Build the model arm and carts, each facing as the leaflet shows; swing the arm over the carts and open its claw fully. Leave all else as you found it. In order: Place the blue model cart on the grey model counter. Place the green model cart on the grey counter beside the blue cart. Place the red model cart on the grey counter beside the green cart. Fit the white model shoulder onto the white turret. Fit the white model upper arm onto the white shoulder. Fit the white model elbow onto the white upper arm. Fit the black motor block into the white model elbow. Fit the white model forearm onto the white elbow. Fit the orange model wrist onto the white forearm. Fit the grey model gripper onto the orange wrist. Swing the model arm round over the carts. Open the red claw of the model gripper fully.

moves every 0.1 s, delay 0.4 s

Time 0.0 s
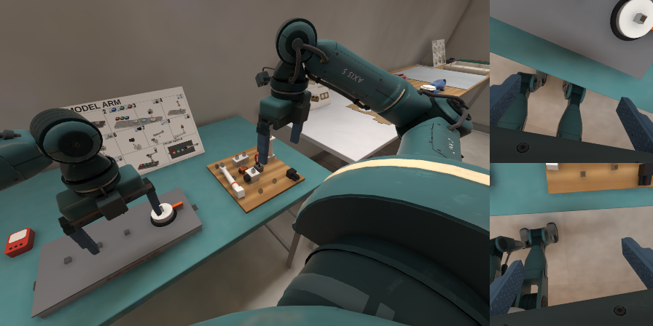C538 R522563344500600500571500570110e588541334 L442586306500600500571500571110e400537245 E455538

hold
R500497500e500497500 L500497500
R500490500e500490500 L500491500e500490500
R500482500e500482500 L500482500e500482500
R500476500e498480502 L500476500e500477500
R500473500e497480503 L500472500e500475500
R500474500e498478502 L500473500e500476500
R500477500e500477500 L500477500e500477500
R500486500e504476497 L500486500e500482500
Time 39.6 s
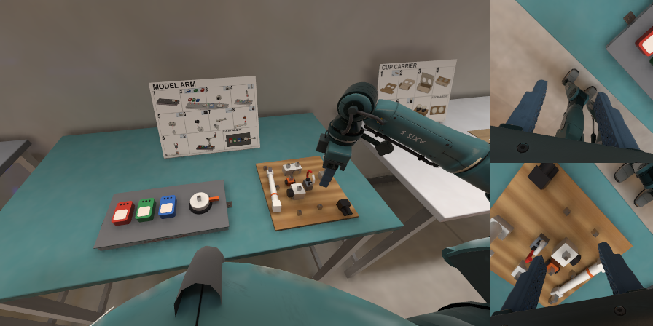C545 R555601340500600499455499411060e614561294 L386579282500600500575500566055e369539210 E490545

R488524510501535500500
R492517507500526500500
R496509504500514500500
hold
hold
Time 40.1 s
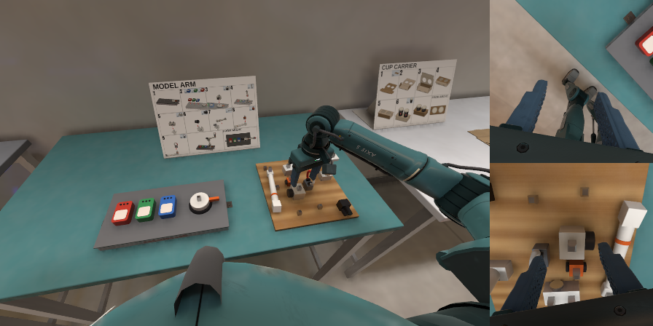C545 R546618349500600500405500467060e603571300 L386579282500600500575500566055e369539210 E490545

hold
R499510499
R498520499
R499528499
R500528500
R500526499
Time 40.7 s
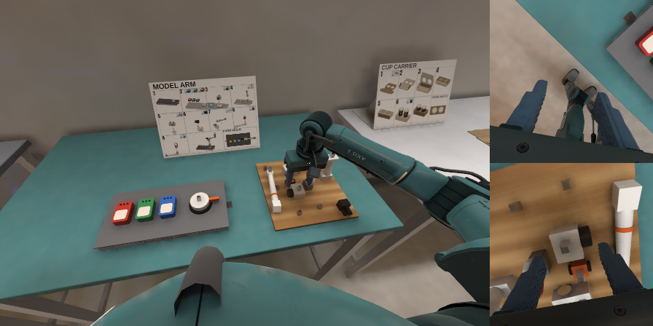C545 R544621350500600500401500485060e600574301 L386579282500600500575500566055e369539210 E490545

R500519499501500501490
R500511499
hold
hold
R500499500
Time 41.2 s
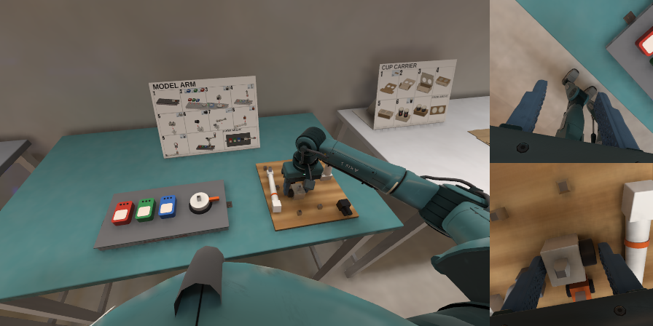C545 R544634350500600500401500485060e599578299 L386579282500600500575500566055e369539210 E490545

R500493500
R500486500
R498481500500498500500
R493480499500494500500
R477480496500484500500
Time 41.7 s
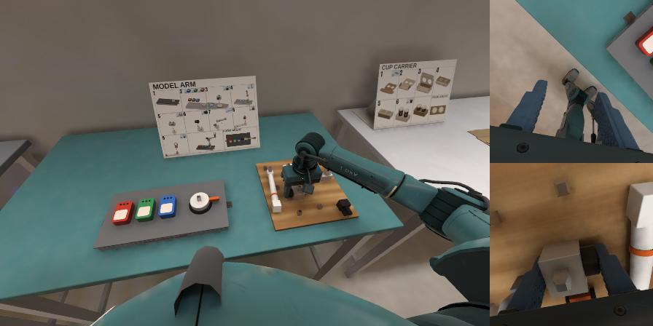C545 R544636349499600501401499484053e599579298 L386579282500600500575500566055e369539210 E490545

R460481493500474499500
R446484490500468499500
R441486489500467500500
R440489489500467500500
R440490490500467500500
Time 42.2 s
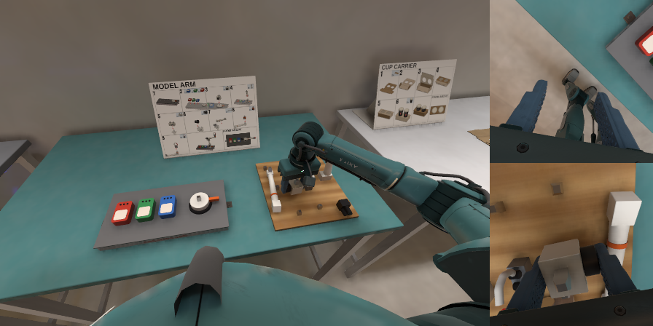C545 R538627348499600501405499469053e598577300 L386579282500600500575500566055e369539210 E490545

R439492489500468500500
R437492489500468501500
R437493489500468501500
R438493490500468500500
R440495491500467500500e445490504
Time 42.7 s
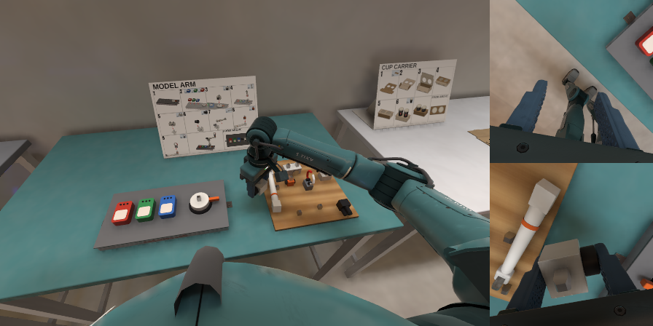C545 R508621343500600501438500421053e578576311 L386579282500600500575500566055e369539210 E490545

R444496492500467500500e448490500
R459500494500473500500 Le500498500
R473502496500480501500
R487503498500489501500
hold
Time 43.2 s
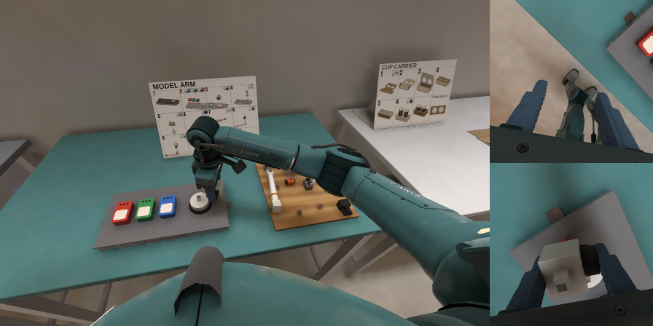C545 R476618337500600500492500400053e550571317 L386579282500600500575500566055e369539210 E490545

hold
hold
R501503500
R502507501500500501500
R502509501
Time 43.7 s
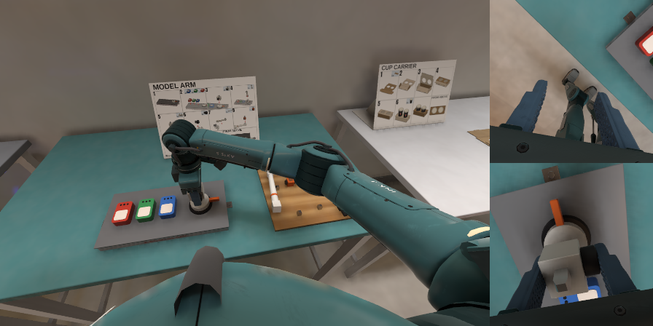C545 R466619335500600500517500402053e538569316 L386579282500600500575500566055e369539210 E490545

R502509501
R501509500
R501510499
R500510500
R500509500
R500507500
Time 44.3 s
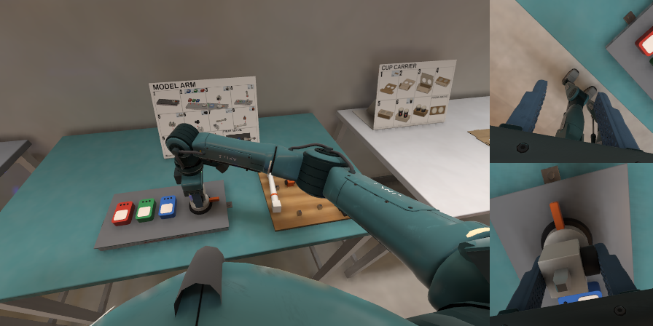C545 R466622335499600500517500401053e539570315 L386579282500600500575500566055e369539210 E490545

R501504500
R501503500
hold
hold
R501502500500500500509
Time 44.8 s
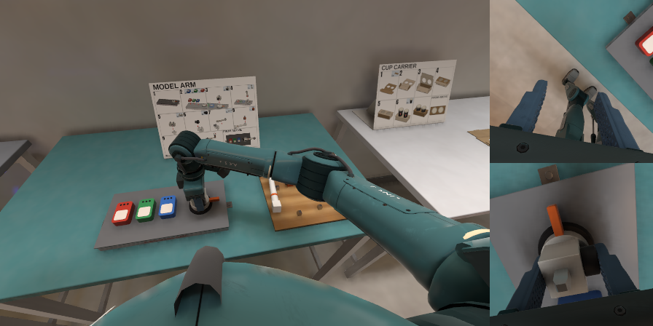C545 R466626335499600500517500401053e539572314 L386579282500600500575500566055e369539210 E490545

R501499500
R501491500
R501481501
R503468502
R508460504
R528465509e524490510
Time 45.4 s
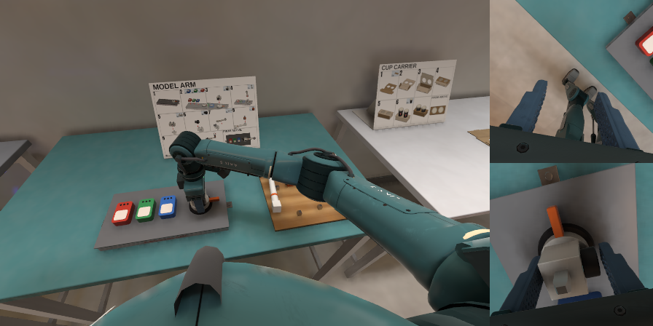C545 R467626335499600500517500402062e539572314 L386579282500600500575500566055e369539210 E490545

R549477515500500499480e542497508
R560487518
R561490519
R561492518
R561493517
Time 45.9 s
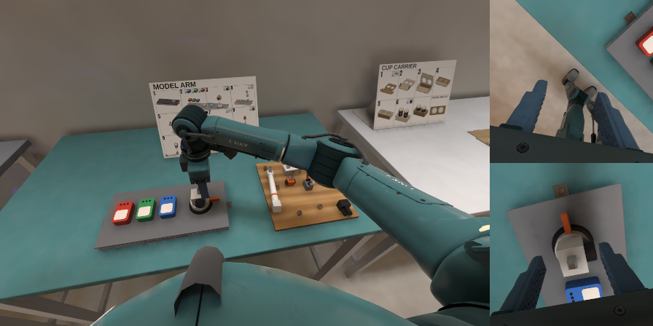C545 R475610338499600500517500402062e545566318 L386579282500600500575500566055e369538210 E490545

R561494517
R562495518
R563495519
R562495519
R563496519
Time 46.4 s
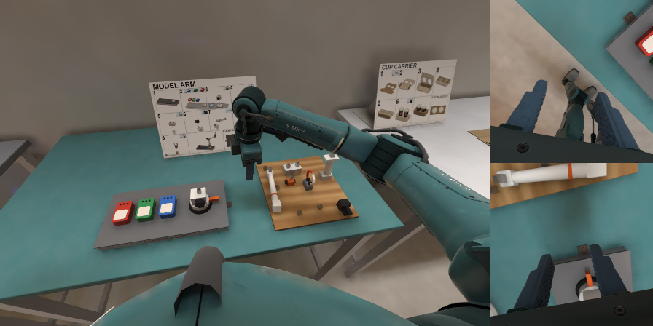C545 R506605348499600500517500402042e572564319 L386579282500600500575500566055e369539210 E490545

R563497519
R562498518
R561498519
R561498519
R557499519
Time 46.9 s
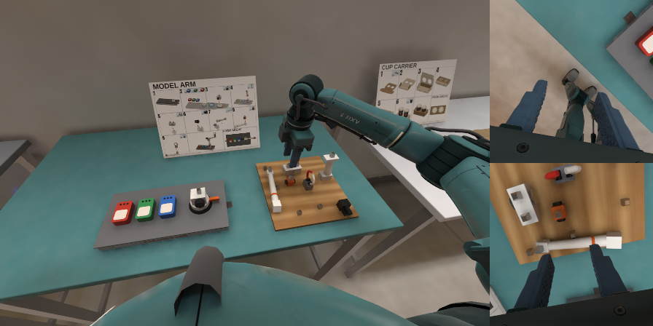C545 R539602358499600500517500402042e594559312 L386579282500600500575500566055e369539210 E490545

R548501515
R537503511
R521502505
R507501502
hold
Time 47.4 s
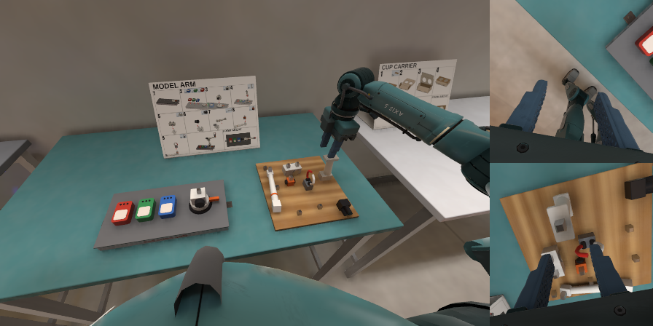C545 R569602368499600500517500402042e607555304 L386579282500600500575500566055e369539210 E490545

hold
hold
hold
R499510500
R499521500
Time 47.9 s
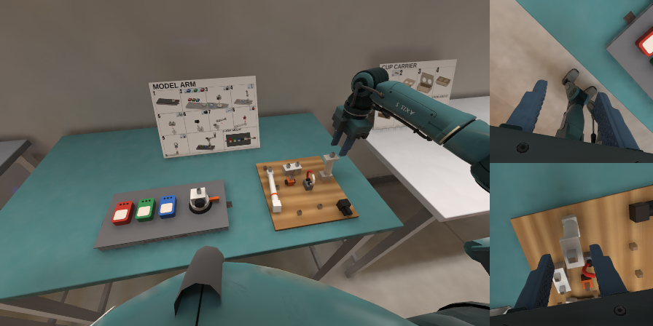C545 R577602370499600500517500402042e609554302 L386579282500600500575500566055e369539210 E490545

R499529500
R499529500
R499524500
R500519500500500499482
R501510501
hold
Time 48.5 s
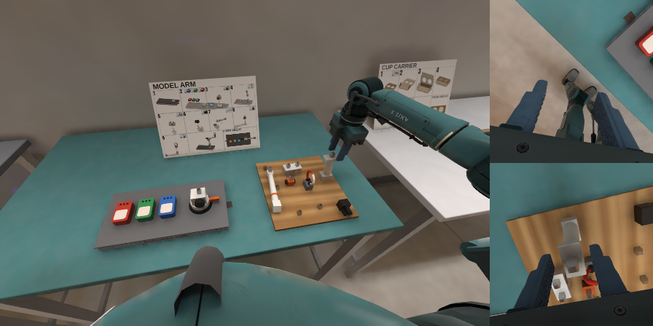C545 R577610370499600500517500402042e609557302 L386579282500600500575500566055e369539210 E490545

hold
R500498500
R500493500
R499486500500500500497
R499479499
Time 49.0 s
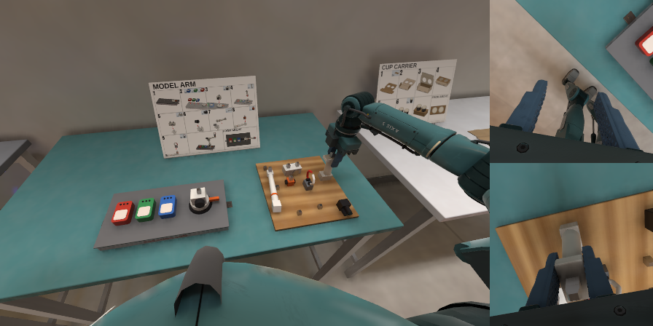C545 R577618370500600500517500402026e608560302 L386579282500600500575500566055e369539210 E490545

R497474498
R488464496
R476458493
R462458489
R453465486
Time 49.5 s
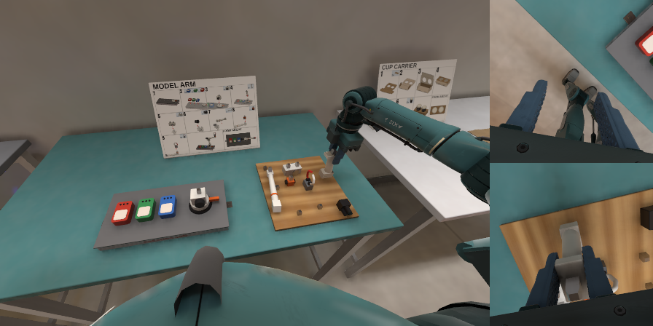C545 R576613370500600500517500402026e608558302 L386579282500600500575500566055e369539210 E490545

R445473485
R442481485500500501500e478494518
R437487484e474489520
R435491483e471488520
R436494482e466486521
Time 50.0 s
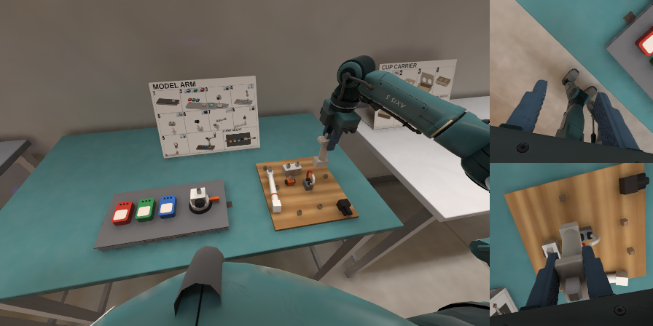C545 R562593365500600500517500402026e605553306 L386579282500600500575500566055e369539210 E490545

R438495483e464488519
R439496483e461493517
R438498482
R438501482500500500500
R439503482
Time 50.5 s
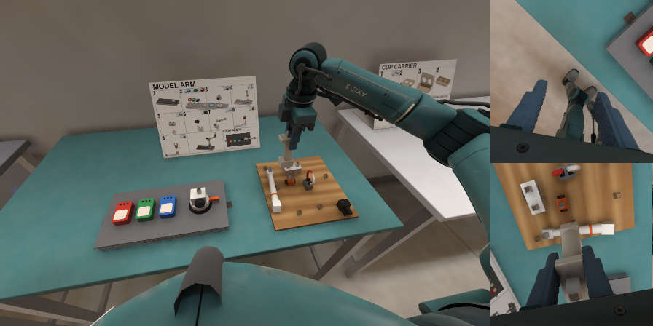C545 R530587357500600500517500402026e591548316 L386579282500600500575500566055e369539210 E490545

R439504482
R438505482
R441506483
R447506485
R459507488
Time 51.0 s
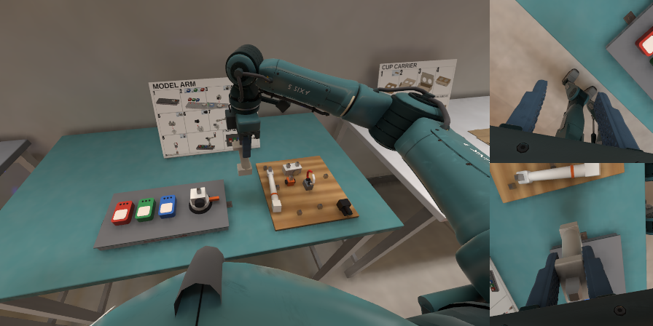C545 R498586347500600500517500401026e568546323 L386579282500600500575500566055e369539210 E490545

R470508491
R485505496
R495502499
hold
hold
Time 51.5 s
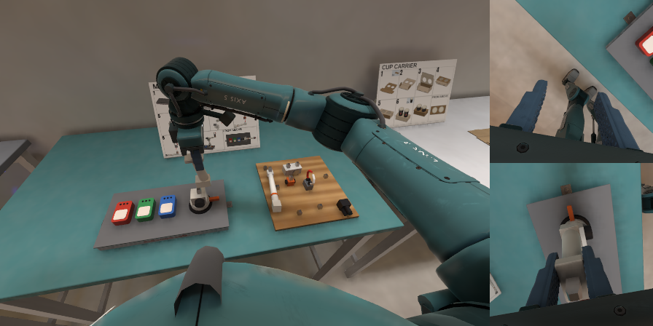C545 R470589339500600500517500402026e542546322 L386579282500600500575500566055e369539210 E490545

R500502499
R501505499
R501507499
R501508500
R500509499
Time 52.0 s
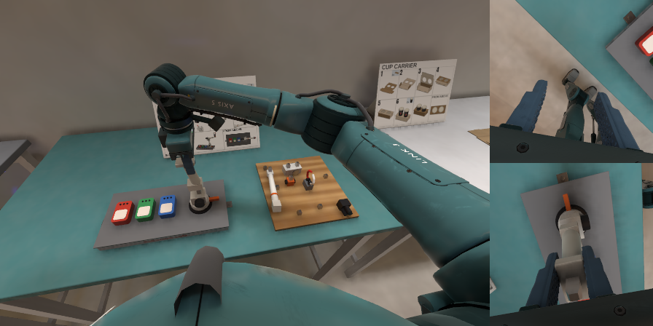C545 R466591337500600500517500402026e538546322 L386579282500600500575500566055e369539210 E490545

R500509500
R500508500
R500507500
R500506500
R500505499
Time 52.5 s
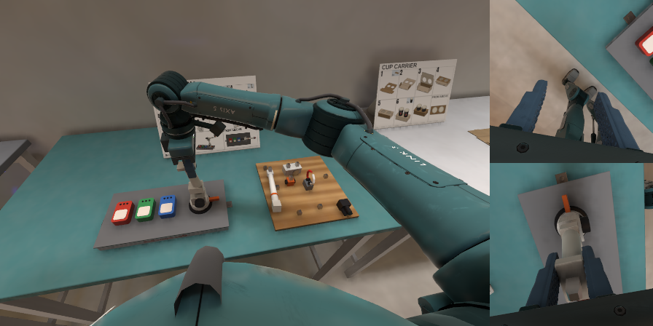C545 R466595337500600500517500402026e539548322 L386579282500600500575500566055e369539210 E490545

hold
hold
hold
R500501500500500500509
R500499499
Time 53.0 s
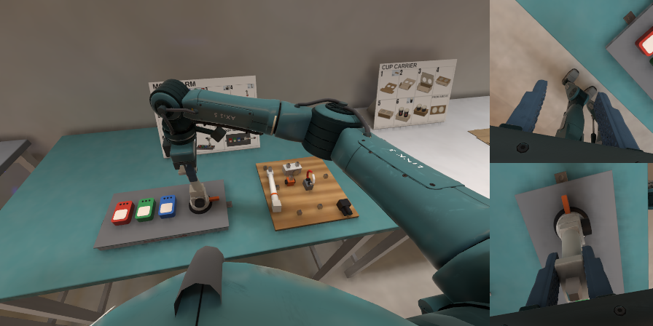C545 R466598337500600500517500402026e539550321 L386579282500600500575500566055e369539210 E490545

R500491499
R501481500
R501468501
R505460504
R523472513
R543491523499499500523
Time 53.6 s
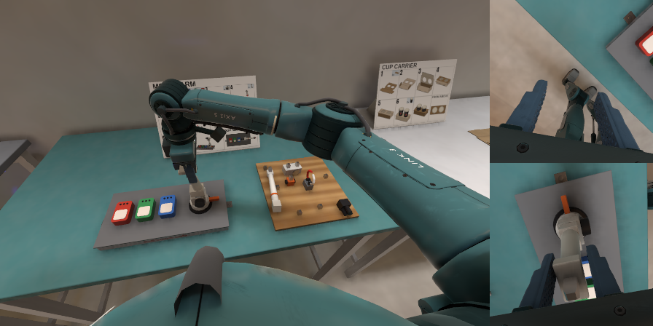C545 R466597337500600500517500402035e539549321 L386579282500600500575500566055e369539210 E490545

R555510527
R557518528500499500500
R555523525500499499500
R554524524500499499500
R553526525e539515493
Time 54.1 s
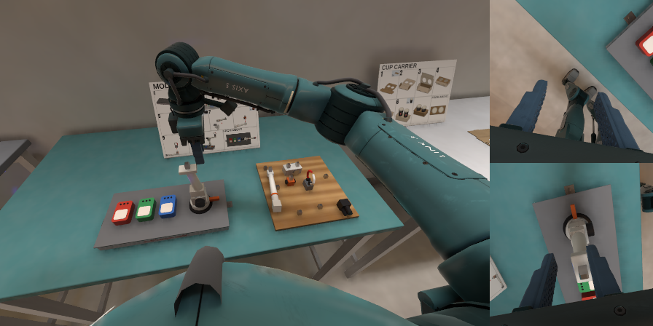C545 R475583342500600500518500402035e547542324 L386579282500600500575500566055e369539210 E490545

R554527526500499500500
R553528525
R554528525500499500500
R553530525
R553531525500499500500
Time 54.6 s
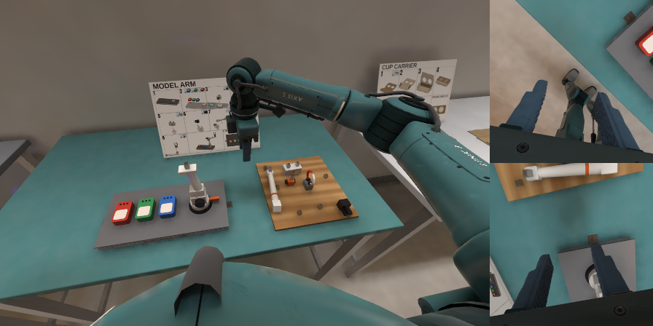C545 R504595356500600500519500402049e570549323 L386579282500600500575500566055e369539210 E490545

R550532524
R546531523501499500500
R538527520
R528522515
R515513508
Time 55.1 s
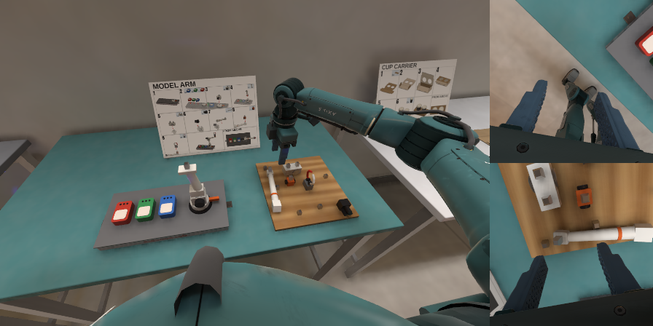C545 R531610369500600499521500402058e586554317 L386579282500600500575500566055e369539210 E490545

R505504502500499499500
hold
R499499500500500500500
R499502500
R499510501
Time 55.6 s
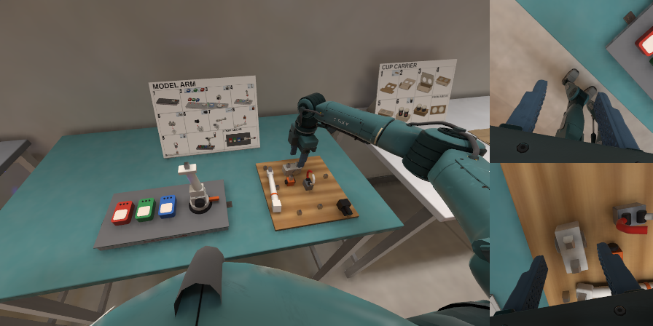C545 R549623378499600500522500402058e589558315 L386579282500600500575500566055e369539210 E490545

R500518501
R500525500
R500526500
R500523500
R500517500500501500482
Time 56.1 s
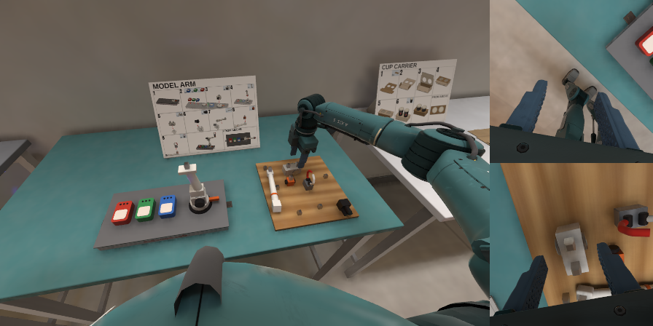C545 R549624378500600500523500403058e588558315 L386579282500600500575500566055e369539210 E490545

R499509500
R499503500501500500500
hold
R501499500500500500497
R501493500
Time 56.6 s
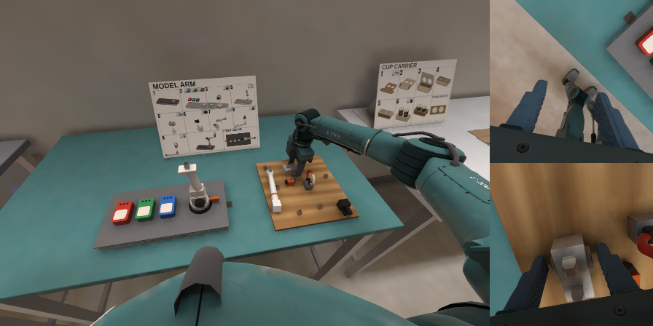C545 R549636378500600499522500402052e585563315 L386579282500600500575500566055e369539210 E490545

R500486500
R498480498
R493477496
R482472491
R469467486
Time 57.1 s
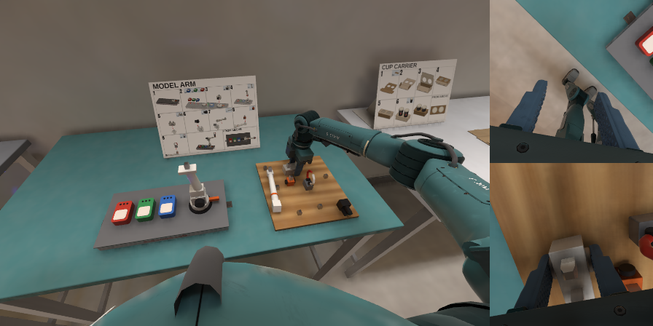C545 R549636378500600500522500402042e585563315 L386579282500600500575500566055e369539210 E490545

R459465481500501500500
R454465478
R452466476500501500500
R452467477
R450467476
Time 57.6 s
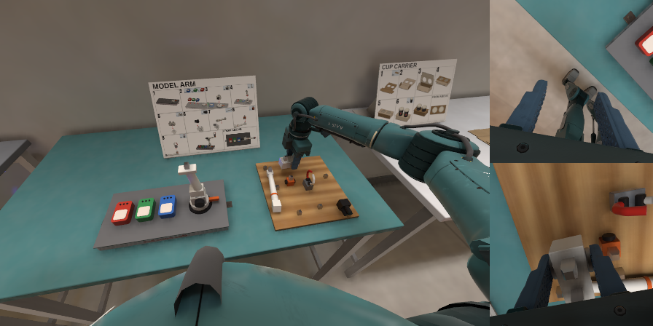C545 R542623375500600500522500402042e587558315 L386579282500600500575500566055e369539210 E490545

R451468476499501500500
R448468475
R448471477500501500500
R449471477
R450472477500501500500
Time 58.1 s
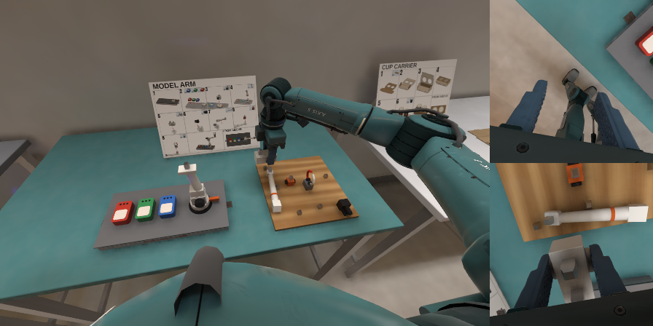C545 R517605363500600501521501402042e579553320 L386579282500600500575500566055e369539210 E490545

R450472476
R450474475500501501500e460482500
R451479475500501501500e460478498
R454486478
R464497483500501500500
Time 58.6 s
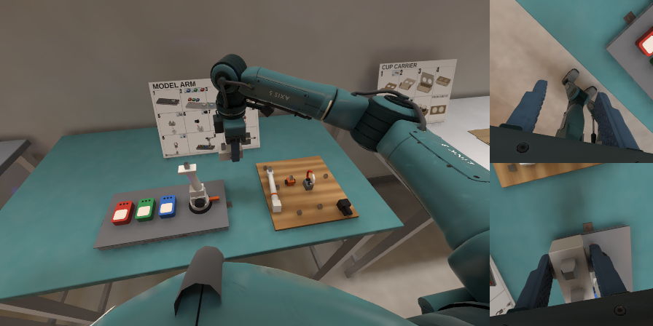C545 R491589350500600501519500402042e560547324 L386579282500600500575500566055e369539210 E490545

R475505488
R488507494
hold
hold
hold
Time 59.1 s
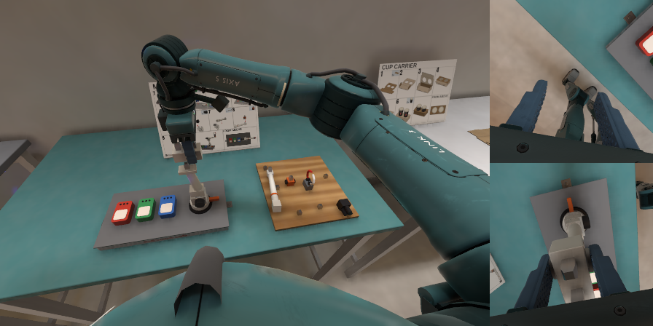C545 R467581338500600500517500402042e540539322 L386579282500600500575500566055e369539210 E490545

R500502501
R500505501499500501500
R500507501
R500508501
R501508501
R501508500
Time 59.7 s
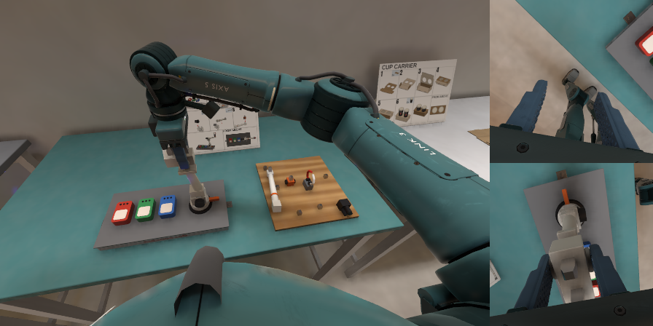C545 R464583336500600501517501401042e537539322 L386579282500600500575500566055e369539210 E490545

R500508500
R500508500
R500506500
R500504500
hold
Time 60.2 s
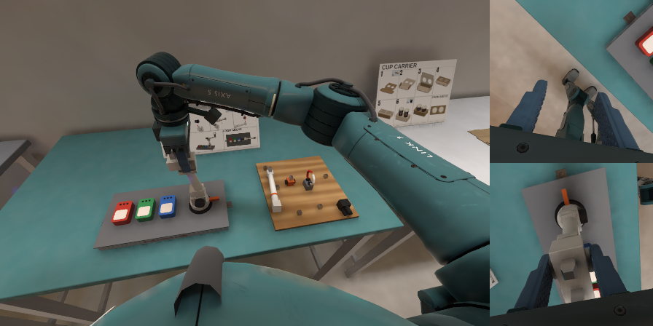C545 R464587337499600500517500401042e538542322 L386579282500600500575500566055e369539210 E490545

hold
hold
R500501500500500500509
R500499500
R500491500
R501481500500499500500
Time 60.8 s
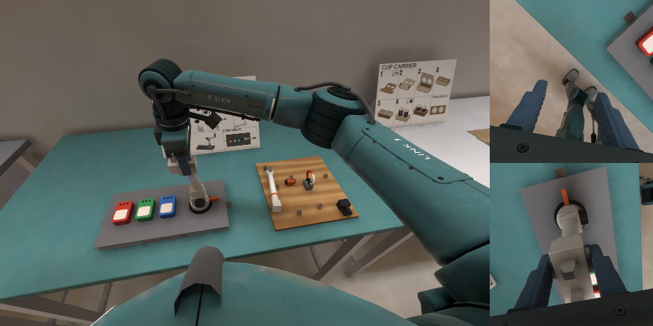C545 R464589337499600500517500401042e537543322 L386579282500600500575500566055e369539210 E490545

R503469500500497500500
R510463500500494500500
R531476501500485500500e530483506
R552497500500477500495e553493508
R563512500500475500500e563504506
